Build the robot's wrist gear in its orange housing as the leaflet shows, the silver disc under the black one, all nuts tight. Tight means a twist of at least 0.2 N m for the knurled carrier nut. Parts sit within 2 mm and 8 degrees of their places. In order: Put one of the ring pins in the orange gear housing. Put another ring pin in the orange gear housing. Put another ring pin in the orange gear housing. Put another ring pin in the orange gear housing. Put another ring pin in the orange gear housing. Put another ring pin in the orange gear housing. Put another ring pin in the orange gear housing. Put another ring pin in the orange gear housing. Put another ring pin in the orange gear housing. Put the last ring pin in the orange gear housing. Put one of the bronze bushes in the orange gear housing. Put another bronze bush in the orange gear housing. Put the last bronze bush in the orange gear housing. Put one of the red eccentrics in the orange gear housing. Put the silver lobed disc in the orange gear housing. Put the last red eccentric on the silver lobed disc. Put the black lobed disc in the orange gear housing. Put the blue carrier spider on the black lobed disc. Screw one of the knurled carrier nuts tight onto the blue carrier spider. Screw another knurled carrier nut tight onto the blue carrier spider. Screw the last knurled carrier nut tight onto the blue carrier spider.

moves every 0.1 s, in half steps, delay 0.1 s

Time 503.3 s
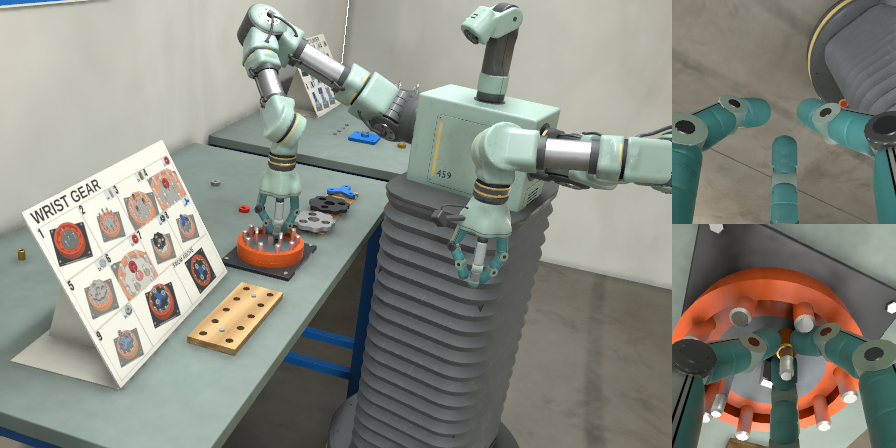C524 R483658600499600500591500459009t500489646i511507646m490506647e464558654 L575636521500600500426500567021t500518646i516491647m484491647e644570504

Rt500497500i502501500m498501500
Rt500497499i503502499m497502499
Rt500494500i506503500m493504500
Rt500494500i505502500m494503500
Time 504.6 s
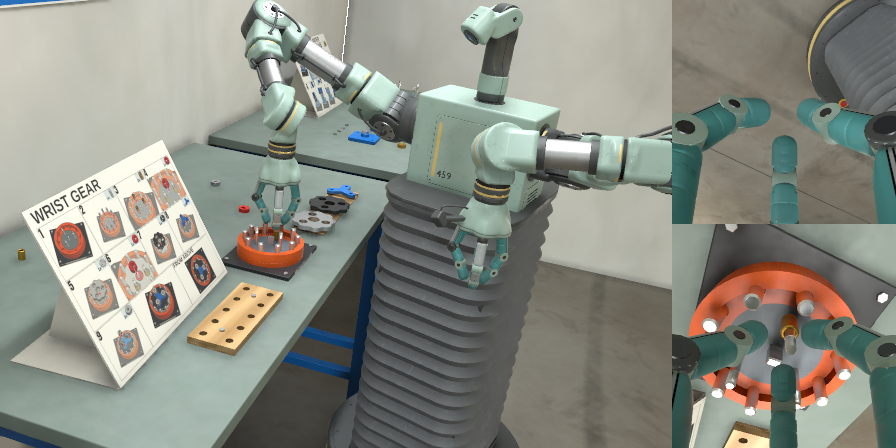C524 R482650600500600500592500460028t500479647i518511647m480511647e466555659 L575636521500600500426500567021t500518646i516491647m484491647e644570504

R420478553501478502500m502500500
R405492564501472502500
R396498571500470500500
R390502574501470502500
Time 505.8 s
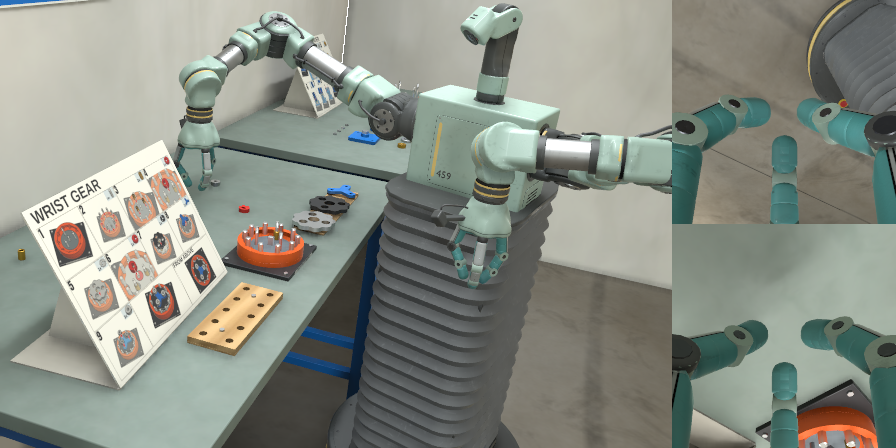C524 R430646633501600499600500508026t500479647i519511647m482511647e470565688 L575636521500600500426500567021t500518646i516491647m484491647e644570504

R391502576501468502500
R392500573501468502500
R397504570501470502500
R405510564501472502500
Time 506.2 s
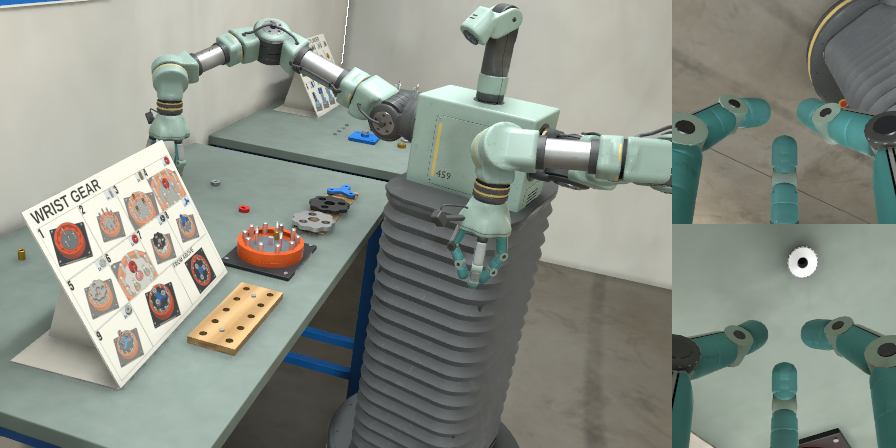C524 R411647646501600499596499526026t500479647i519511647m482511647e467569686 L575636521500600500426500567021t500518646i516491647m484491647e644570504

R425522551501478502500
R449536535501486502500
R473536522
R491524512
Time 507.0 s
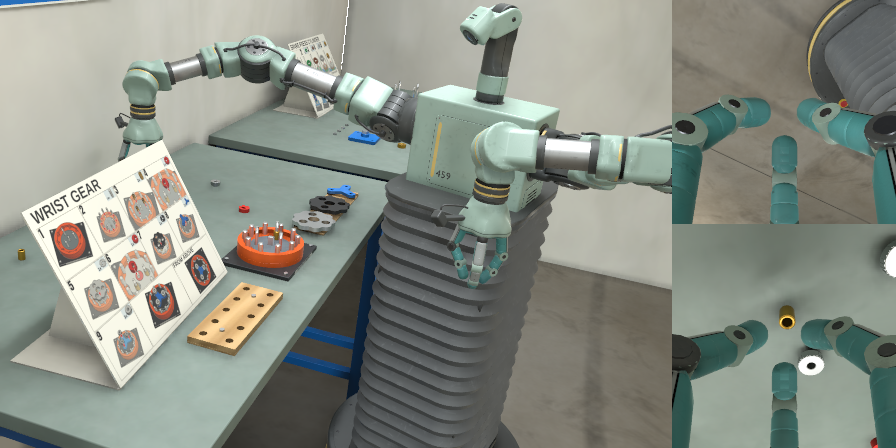C524 R395655657501600500592499540026t500479647i519511647m482511647e460579677 L575636521500600500426500567021t500518646i516491647m484491647e644570504

hold
hold
R506494499
hold
hold
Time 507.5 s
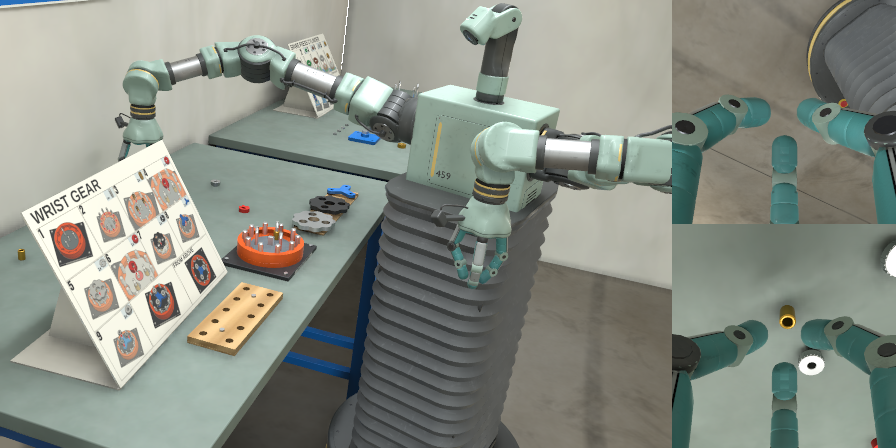C524 R395655657501600500592500540026t500479647i519511647m482511647e460579677 L575636521500600500426500567021t500518646i516491647m484491647e644570504

hold
hold
R506518503
R509536504
R509548504
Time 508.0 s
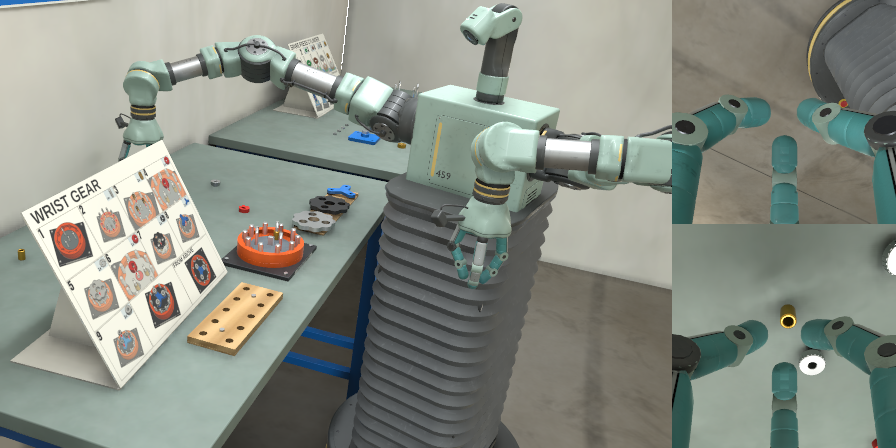C524 R395656657500600500592500540026t500479647i519511647m482511647e461579677 L575636521500600500426500567021t500518646i516491647m484491647e644570504

R506542503501498502500
R505534502
R505528502
R505516502
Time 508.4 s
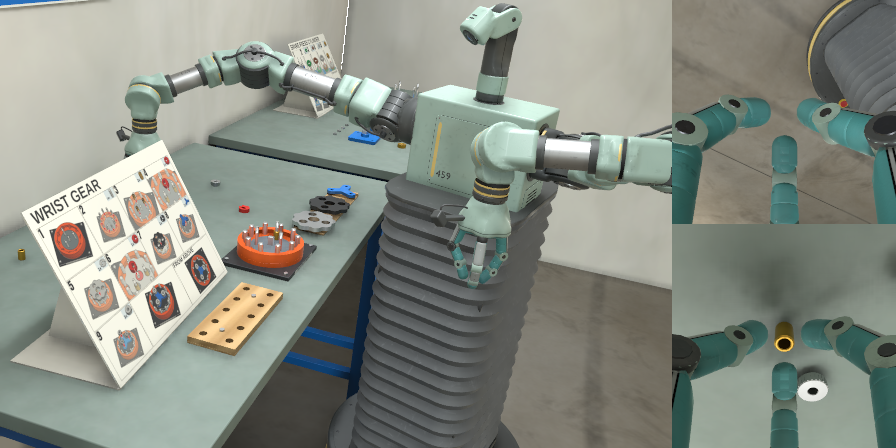C524 R395664657500600501591500541026t500479647i519511647m482511647e460582677 L575636521500600500426500567021t500518646i516491647m484491647e644570504

hold
hold
hold
Rt500505500i496498500m504497500
Ri495497500
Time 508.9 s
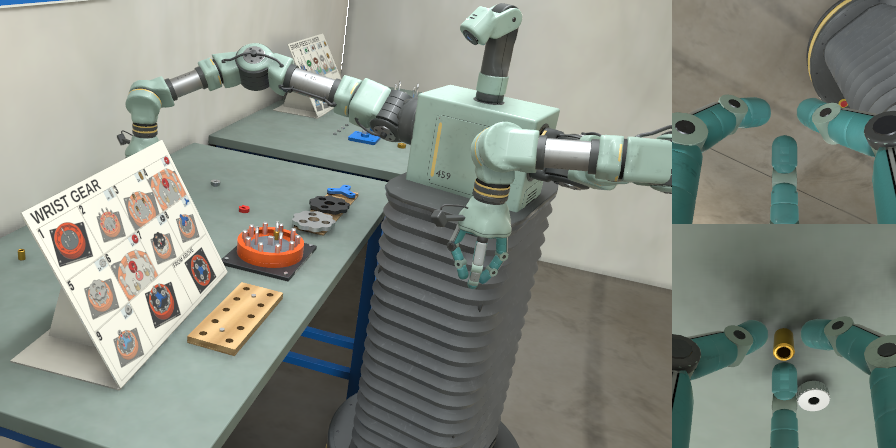C524 R396666657500600500591500541026t500479647i519511647m482511647e460583677 L575636521500600500426500567021t500518646i516491647m484491647e644570504

Rt500506500i495497500m505497500
Rt500506500i495497500m505497500
Rt500505500i495497500m505497500
Rt500506500i495497500m505497500
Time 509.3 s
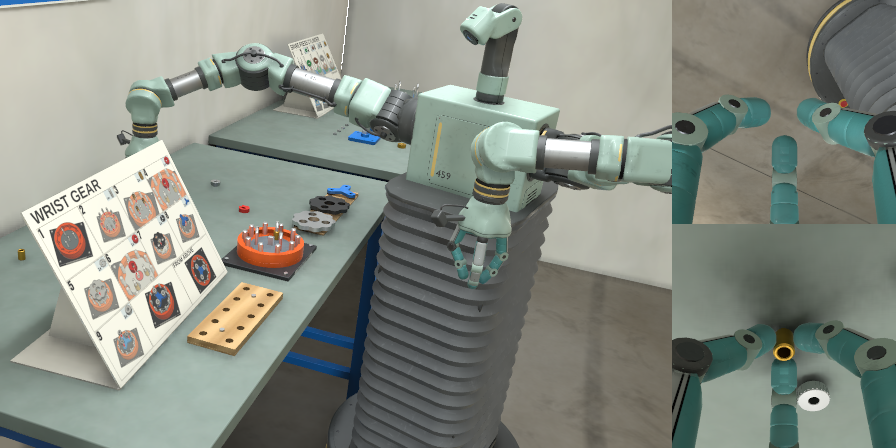C524 R395666657500600500591500541014t500486647i513508647m487508647e460583677 L575636521500600500426500567021t500518646i516491647m484491647e644570504

Rt500503499i496498498m504498498
Rt500507496i490494494m509495494
Rt500511493i485491490m515491490
Rt500512493i484491490m515491490
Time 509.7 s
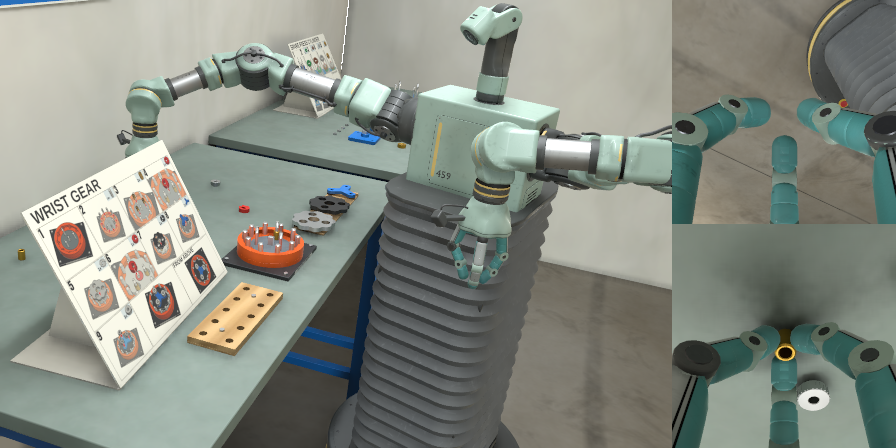C524 R396666657500600500591500541010t500488647i512507647m489507647e460583677 L575636521500600500426500567021t500518646i516491647m484491647e644570504

R504494500i485491490m515492491
R511476494
R520458487
R542446468498500501500e515468528
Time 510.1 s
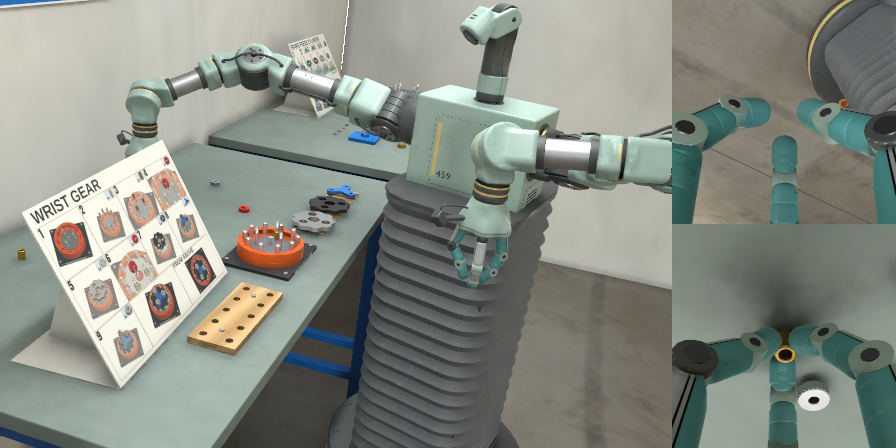C524 R396665657500600501591500541008t500489646i511506646m489505646e460583677 L575636521500600500426500567021t500518646i516491647m484491647e644570504

R566448450e520464537
R586456432500498500500e521464534
R595464424e518462520
R600472420e516460507
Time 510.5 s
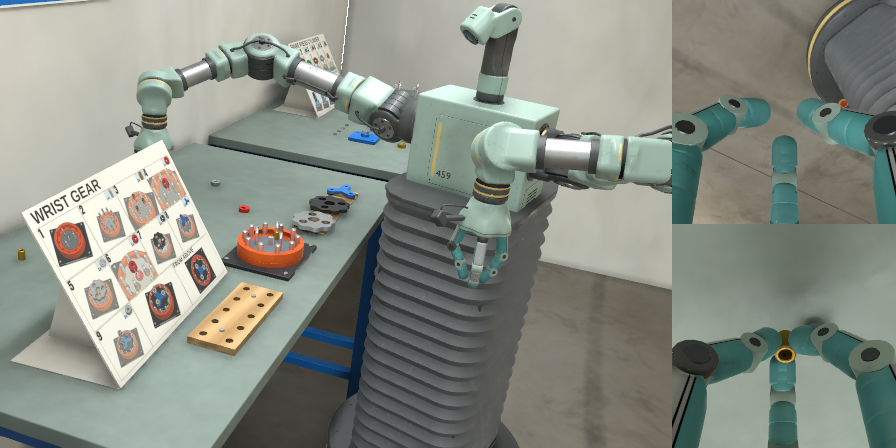C524 R404657649499600500591501541008t500489646i511506646m489505646e463577684 L575636521500600500426500567021t500518646i516491647m484491647e644570504

R601476419499498498500e511466499
R600476417m516494491
R600476417
R600476417499498498500
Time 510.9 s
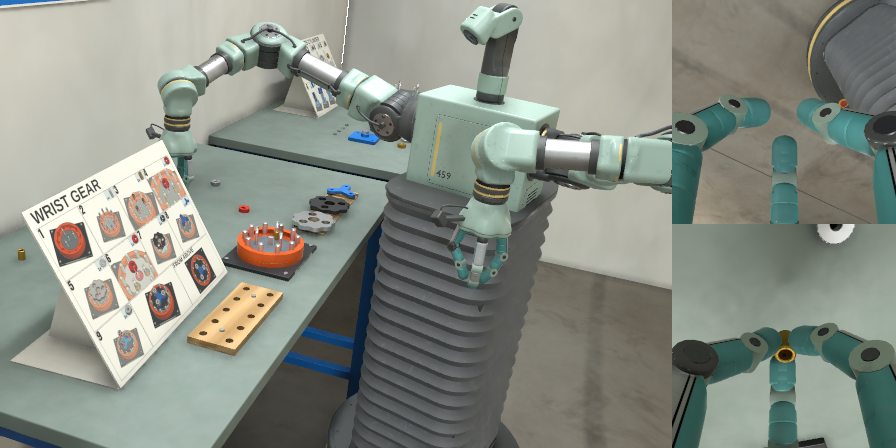C524 R421653635499600500591500542008t500489646i511506646m489506646e466570685 L575636521500600500426500567021t500518646i516491647m484491647e644570504

R603478418499496498500
R602478416
R600478417
R600476417500498500500
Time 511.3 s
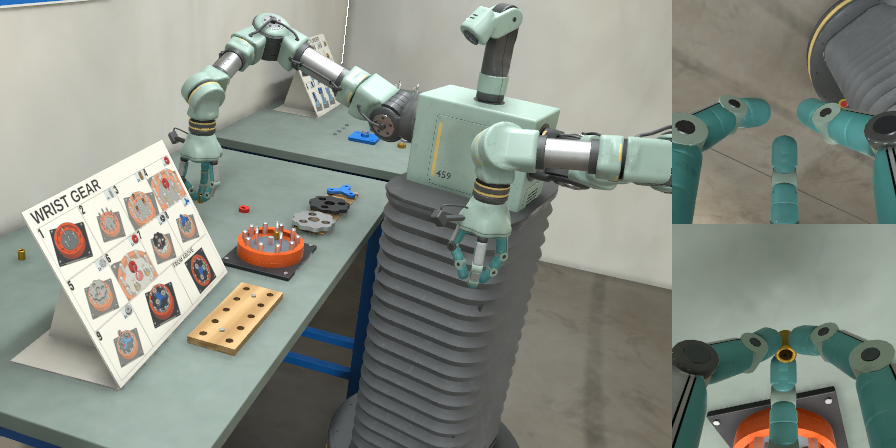C524 R438650620500600500590500544008t500489646i511506646m489506646e466564680 L575636521500600500426500567021t500518646i516491647m484491647e644570504

R600476417
R600478417
R599480418497498499500
R593484424
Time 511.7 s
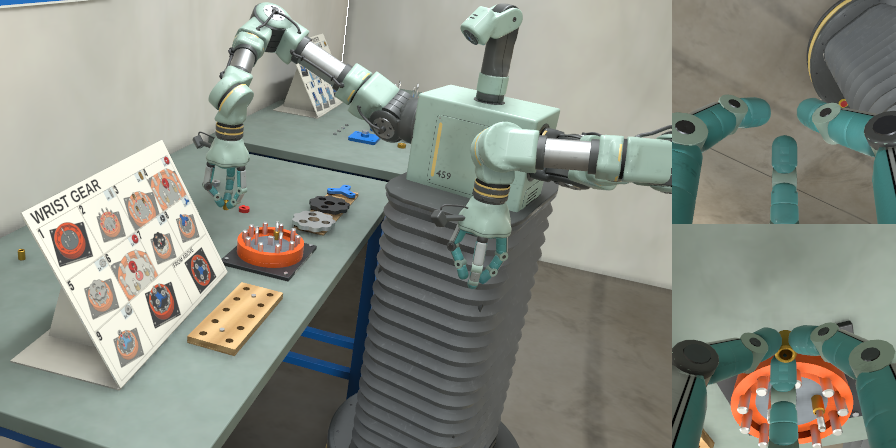C524 R455646606499600501590500545008t500489646i511506646m489506646e466557669 L575636521500600500426500567021t500518646i516491647m484491647e644570504

R585488430497496499500e501480424
R566500445
R549510461
R528512480499500498500
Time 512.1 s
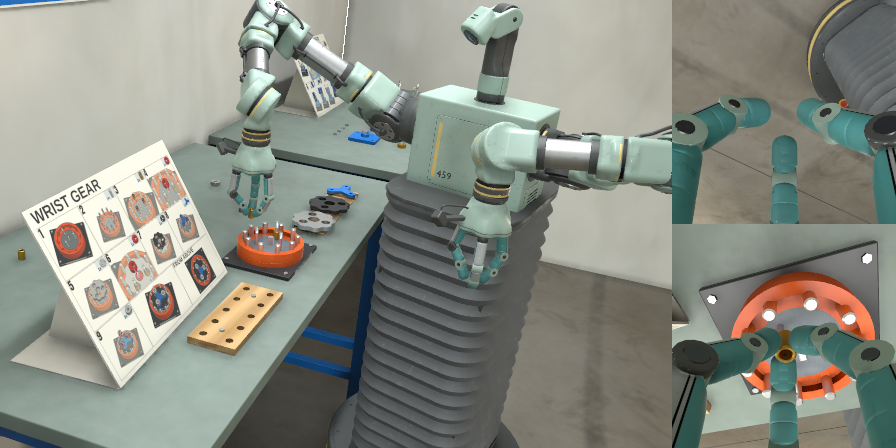C524 R470645593499600500589501546008t500489646i511506646m489506646e467553656 L576636521500600500426500567021t500518646i516491647m484491647e644570504

hold
hold
hold
hold
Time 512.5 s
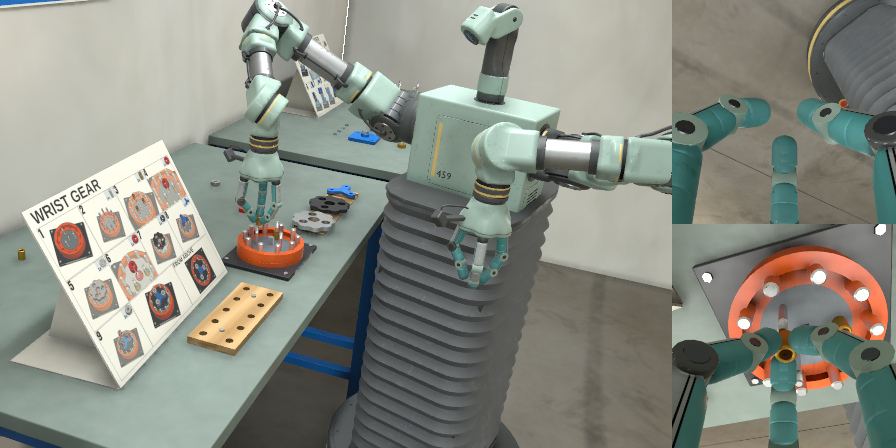C524 R473647590500600500589500546008t500489646i511506646m489506646e467553652 L575636521500600500426500567021t500518646i516491647m484491647e644570504

hold
R500496500
R498498501
hold
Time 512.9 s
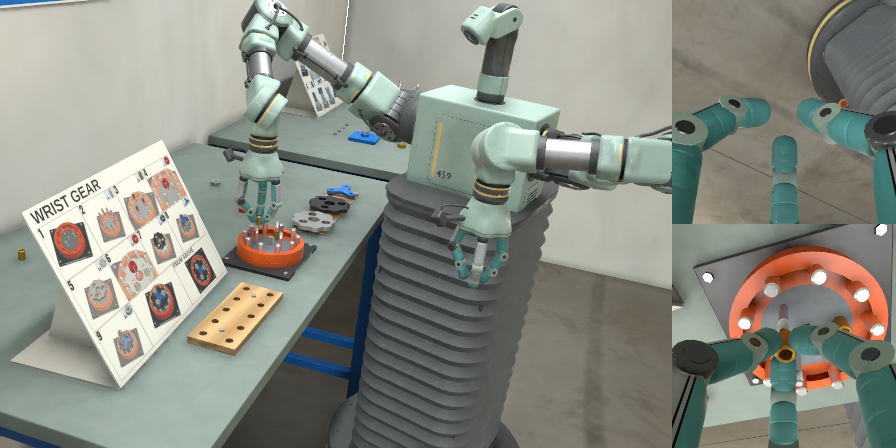C524 R473646590500600500589500546008t500489646i511506646m489506646e467553652 L575636521500600500426500567021t500518646i516491647m484491647e644570504

Ri485492491m517495491
hold
hold
R503498501
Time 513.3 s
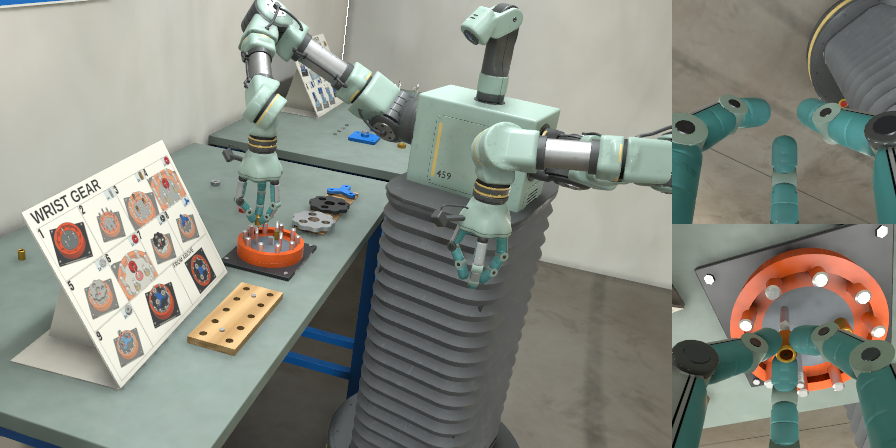C524 R473647590500600500589500546008t500490646i511506646m489507646e466553652 L575636521500600500426500567021t500518646i516491647m484491647e644570504

R501502502
R501508502
R501510502
R503512501
R503510501
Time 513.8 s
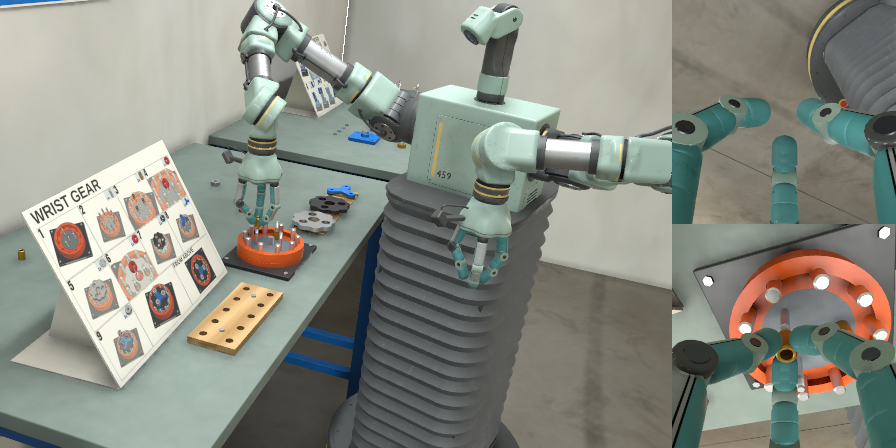C524 R473648590500600500589500546008t500490646i511506647m489507646e466554652 L575636521500600500426500567021t500518646i516491647m484491647e644570504

R503512501
R501510502
R501510502
R501510502t500510495i484493491m516493491
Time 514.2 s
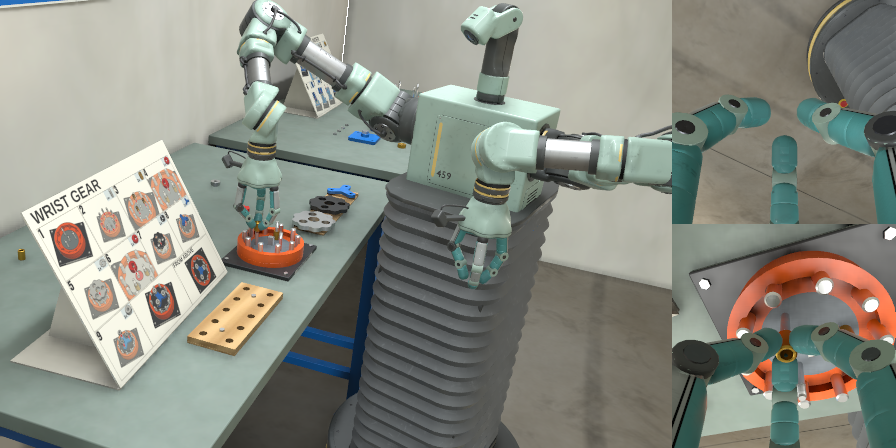C524 R473650590500600500589500546008t500490646i511506647m489507646e465555651 L575636521500600500426500567021t500518646i516491647m484491647e644570504

R503512501
R503512501
R503510501
R501510502
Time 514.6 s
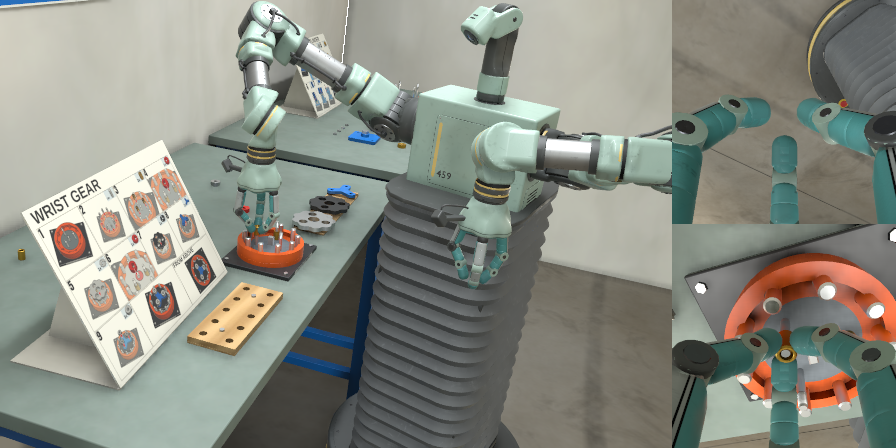C524 R473653590500600500589500546008t500490646i511507647m489507646e465556650 L575636521500600500426500567021t500518646i516491647m484491647e644570504

R501510502
R504512503
R504510503
R503510501
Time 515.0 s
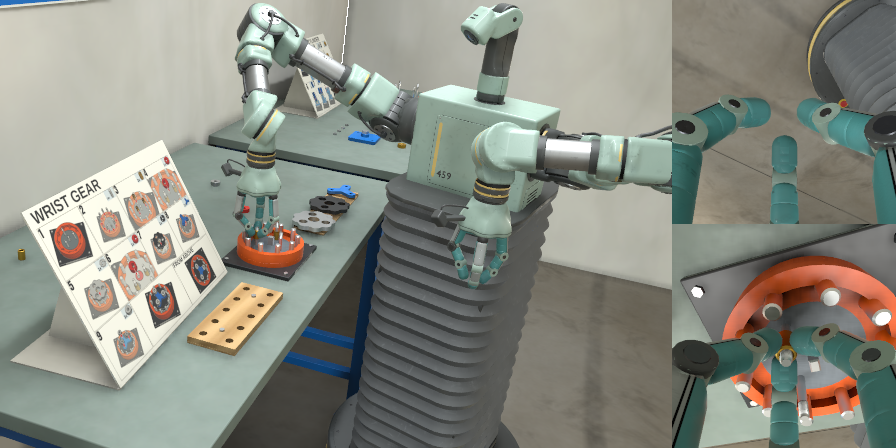C524 R472655590500600500589500546008t500490646i511507647m489507646e464557649 L575636521500600500426500567021t500518646i516491647m484491647e644570504

R501510502
R501512502
R501508502
R503504501
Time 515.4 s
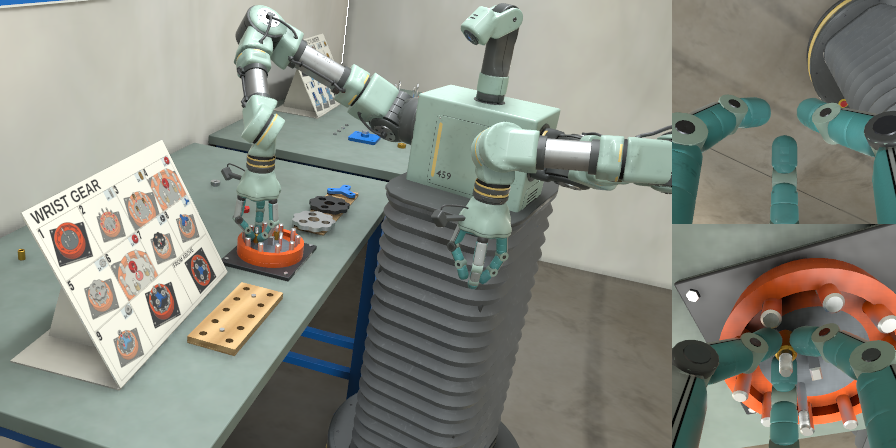C524 R472657590500600500589500546008t500490646i511507646m489506646e464558648 L575636521500600500426500567021t500518646i516491647m484491647e644570504

hold
hold
hold
Rt500505498i492495496m509497496
Rt500501500i499500500m501500500
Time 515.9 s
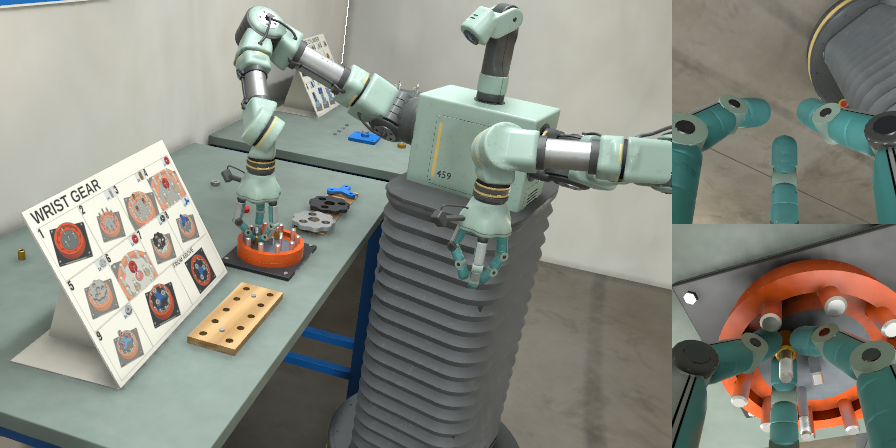C524 R473658590500600500589500546008t500490646i511507646m489506646e464558647 L575636521500600500426500567021t500518646i516491647m484491647e644570504

Rt500499500i501501500m499501500
Rt500497499i502501499m498501499
Rt500496499i503502499m497502499
Ri503502500m497502500
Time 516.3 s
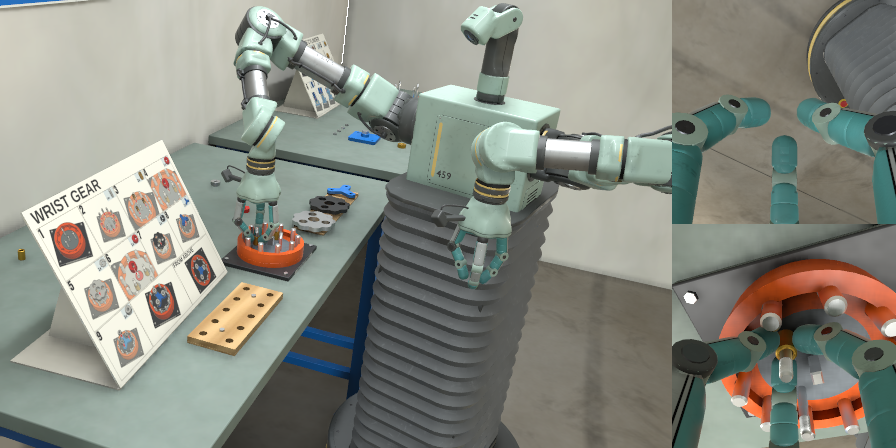C524 R473658590500600500589500546013t500487646i513508647m487508647e464558647 L575636521500600500426500567021t500518646i516491647m484491647e644570504

Rt500497500i502501500m498501500
hold
R501482502t500498501
R501454502
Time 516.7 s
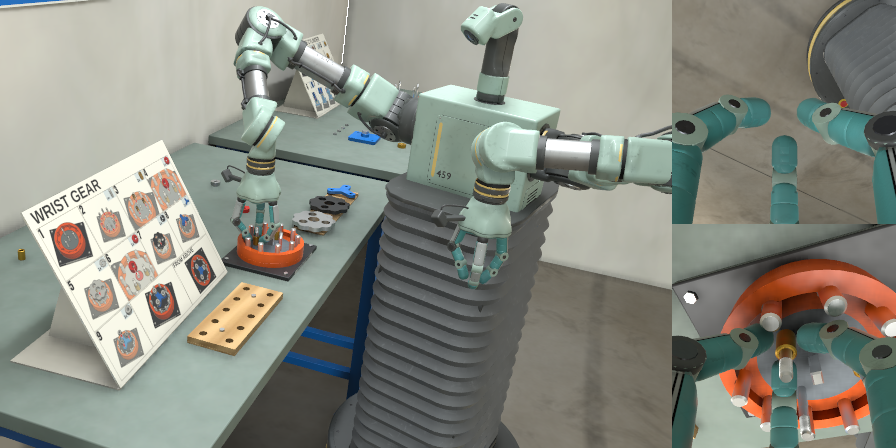C524 R473658590500600500589500546019t500483646i515509646m485509646e464558647 L575636521500600500426500567021t500518646i516491647m484491647e644570504

R501426502
R504410503
R504424503
R504452503
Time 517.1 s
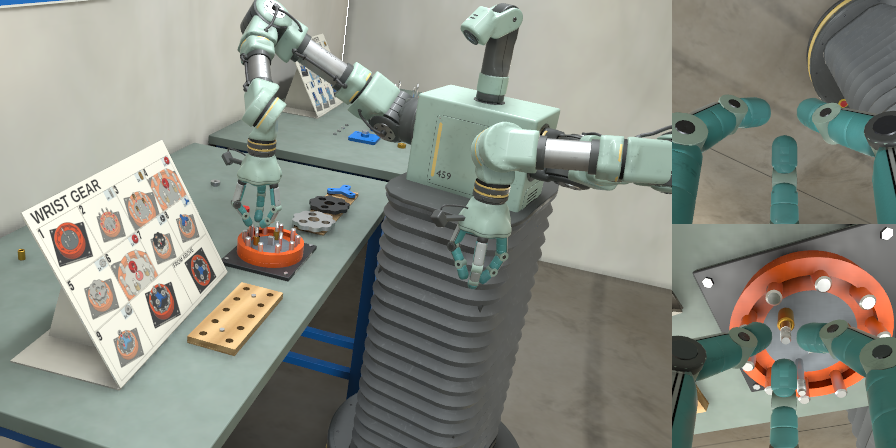C524 R472647591500600500589500546020t500482647i515509646m485509646e466554651 L575636521500600500426500567021t500518646i516491647m484491647e644570504

R503482501
hold
hold
hold
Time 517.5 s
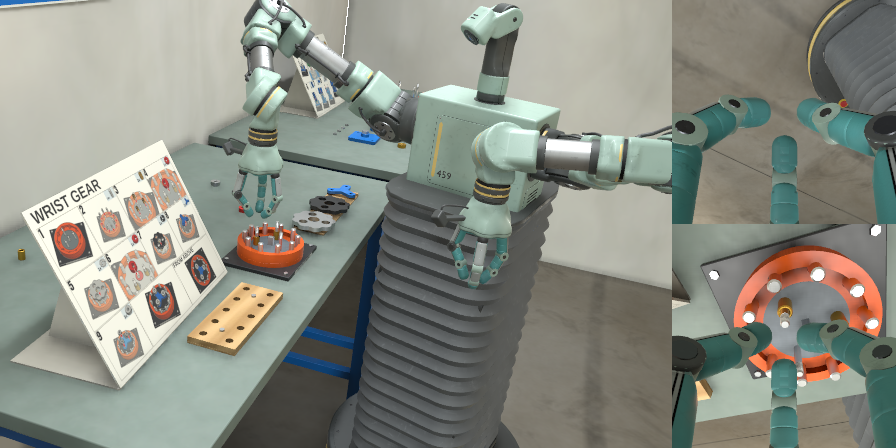C524 R473643590500600500589500546020t500482647i515509646m485509646e468551653 L575636521500600500426500567021t500518646i516491647m484491647e644570504

B503500502
B510500509
B521501519
B533501529
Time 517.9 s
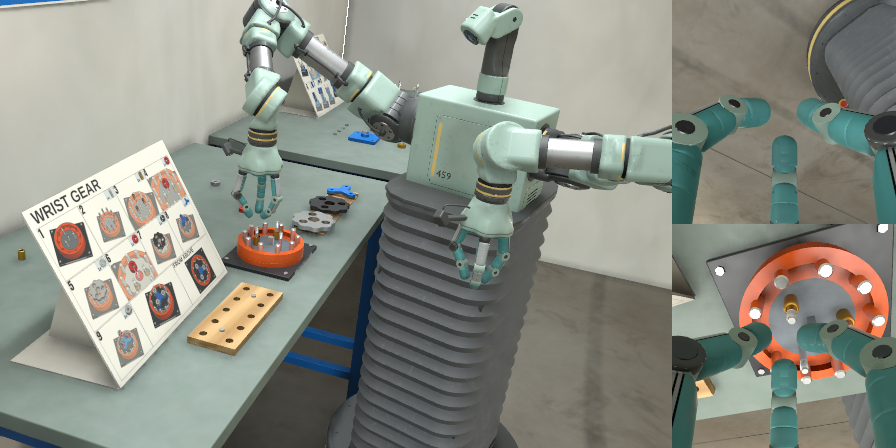C524 R472643587500600499588500548020t500482647i515509646m485509646e467551650 L576635519500600499425500566021t500518646i516491647m484491647e644570504

B542502537
B549502543
B552502546
B553502546
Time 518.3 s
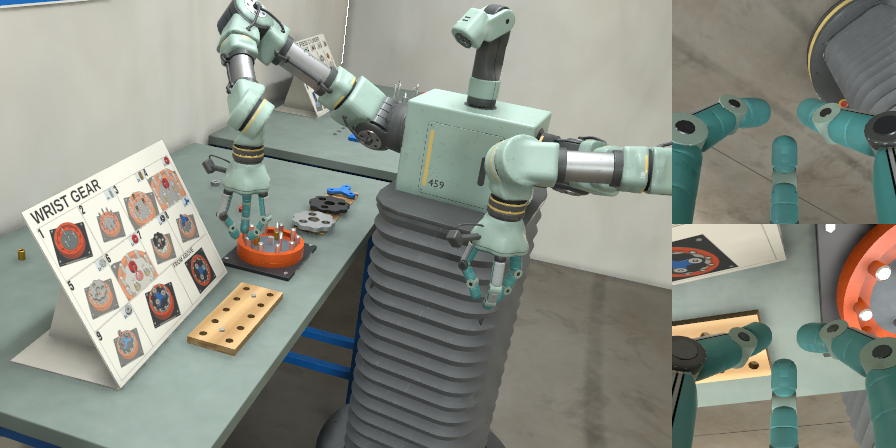C524 R468643558500600500582500557020t500482647i515509646m485509646e458551623 L579636501500600500418500558021t500518646i516491647m484491647e648571495

B550503544
B545502539
B536502532
B526501524
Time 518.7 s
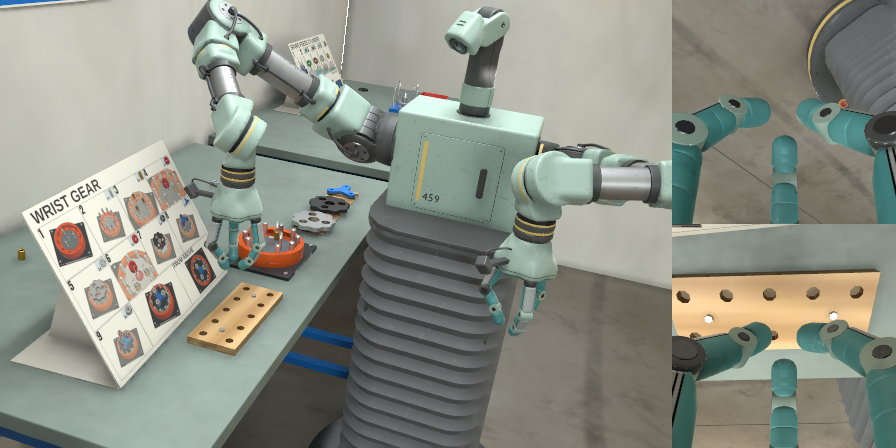C524 R468643526500600500575500566020t500482647i515509646m485509646e449551590 L585636483500600500412500548021t500518646i516491647m484491647e654570485

B515501514
B508499505
B510499500
B520497499
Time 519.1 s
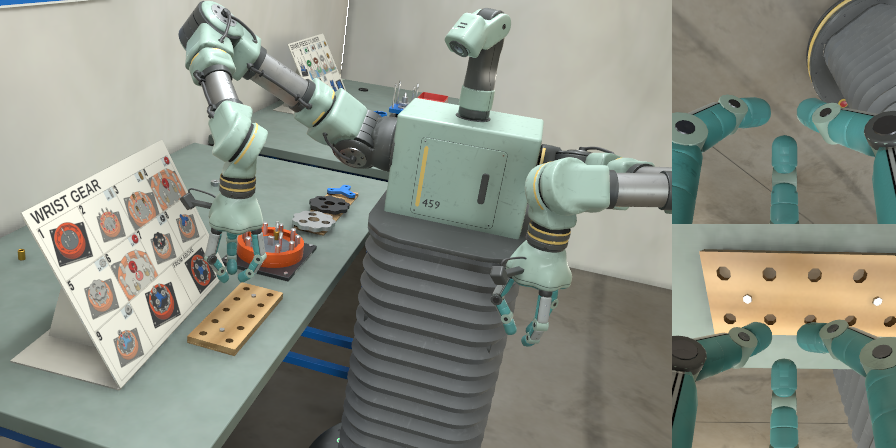C524 R469643517500600500573500569020t500482647i515509646m485509646e447551577 L587636478500600500410500544021t500518646i516491647m484491647e657570481

B532496499
B542495499
B548494500
B552494500
